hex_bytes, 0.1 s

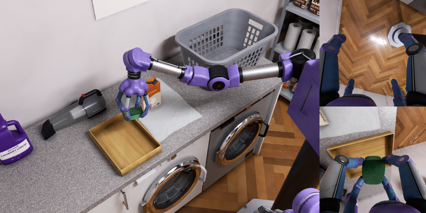R -159 1068 1019, -9 95 -31, -31 -33 -89, 72, tips 0 -44 179, 47 0 180, 1 48 180, -47 -1 180. L 370 1009 356, 0 100 0, -23 0 97, 195, tips 0 110 179, 110 0 179, 0 -110 179, -110 0 179. Camera 1266, -2 71 70, 100 3 0

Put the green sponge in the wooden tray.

83084991C86D7F3794B54800800800800800800800800800800800800800800800800800800000800800800800800800800800800800800800
